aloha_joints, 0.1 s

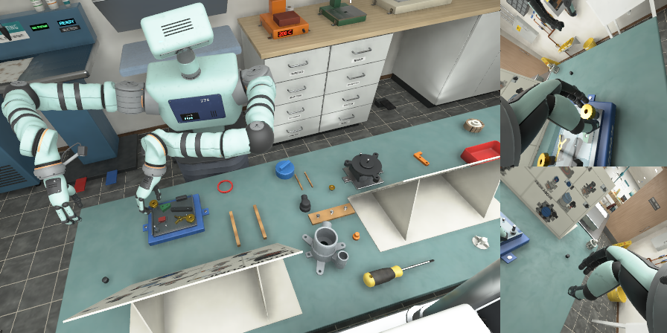R joints 119 100 -94 116 -109 67 -162, 528 -319 154, 0 0 -100, 99 17 0, 35, tips 12 16 105, 18 63 105, 3 63 106. L joints 106 20 -74 99 84 -90 98, 459 -156 58, -1 0 -100, -83 55 1, 35, tips 13 -15 105, 18 -63 106, 4 -63 105. Torso joints 156. Base. Camera 973 164 738, -67 0 -74, 9 99 -8
[1.843, 0.355, -1.284, 1.728, 1.465, -1.578, 1.717, 0.44, 0.013, -0.015, 0.105, 0.018, -0.063, 0.106, 0.004, -0.063, 0.105, 2.069, 1.742, -1.643, 2.030, -1.909, 1.167, -2.834, 0.44, 0.012, 0.016, 0.105, 0.018, 0.063, 0.105, 0.003, 0.063, 0.106, 0.156, 0.000, 0.000, 0.000]

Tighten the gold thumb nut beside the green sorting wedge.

[1.984, 0.263, -1.391, 1.654, 1.624, -1.820, 2.272, 0.44, 0.013, -0.015, 0.105, 0.018, -0.063, 0.106, 0.004, -0.063, 0.105, 2.069, 1.742, -1.643, 2.030, -1.909, 1.167, -2.834, 0.43, 0.013, 0.015, 0.105, 0.018, 0.063, 0.105, 0.003, 0.064, 0.106, 0.156, 0.000, 0.000, 0.000]
